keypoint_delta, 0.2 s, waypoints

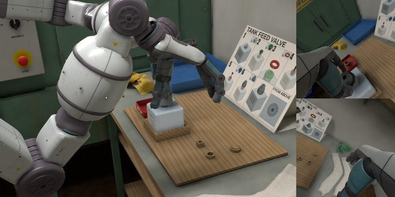R 57 407 856, 1 100 0, 98 -1 18, 119, tips 21 -13 152, 30 130 154, 6 130 155. L 12 558 1251, 0 100 0, 18 0 -98, 30, tips 22 -23 153, 22 -93 155, 9 -54 92. Base. Camera 732, -3 43 90, 100 7 0

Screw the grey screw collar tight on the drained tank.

R500500500500501500500501500 L499501499498499508500499493t500495500i501506500m499500500 B500500500
